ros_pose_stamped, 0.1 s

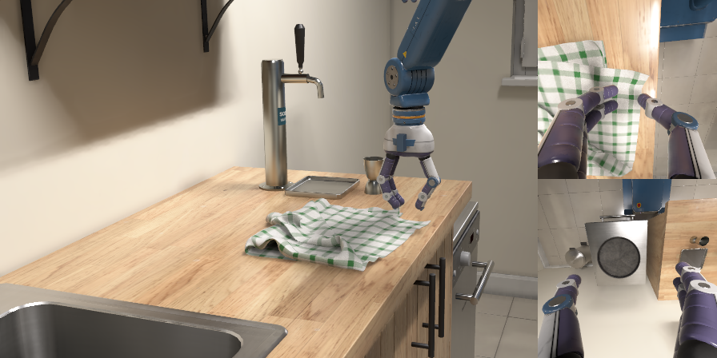R 533 -234 1334, 0 0 -100, 0 100 0, 126, tips 0 -75 146, 12 74 147, -12 74 147. L 404 361 961, 0 1 -100, -99 14 1, 26, tips 0 23 146, 12 -21 147, -12 -21 146. Camera 76 1709 1340, 40 -88 -23, -91 -41 -4
right_pose: {position: {x: 0.5325, y: -0.2339, z: 1.3337}, orientation: {x: 0.001, y: -1.000, z: 0.000, w: 0.001}}
right_gripper: {position: 0.1261}
right_thumb: {thumb_x: 0.0000, thumb_y: -0.0749, thumb_z: 0.1456}
right_index: {index_x: 0.0115, index_y: 0.0736, index_z: 0.1467}
right_middle: {middle_x: -0.0115, middle_y: 0.0736, middle_z: 0.1467}
left_pose: {position: {x: 0.4043, y: 0.3613, z: 0.9609}, orientation: {x: -0.656, y: 0.755, z: 0.004, w: 0.000}}
left_gripper: {position: 0.0262}
left_thumb: {thumb_x: 0.0000, thumb_y: 0.0226, thumb_z: 0.1458}
left_index: {index_x: 0.0115, index_y: -0.0206, index_z: 0.1466}
left_middle: {middle_x: -0.0115, middle_y: -0.0207, middle_z: 0.1464}

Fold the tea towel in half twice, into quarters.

right_pose: {position: {x: 0.5324, y: -0.2337, z: 1.3338}, orientation: {x: 0.001, y: -1.000, z: 0.000, w: 0.001}}
left_pose: {position: {x: 0.4039, y: 0.3591, z: 0.9563}, orientation: {x: -0.652, y: 0.758, z: 0.002, w: 0.003}}
left_gripper: {position: 0.0261}
left_thumb: {thumb_x: 0.0000, thumb_y: 0.0232, thumb_z: 0.1452}
left_index: {index_x: 0.0115, index_y: -0.0205, index_z: 0.1467}
left_middle: {middle_x: -0.0115, middle_y: -0.0206, middle_z: 0.1463}
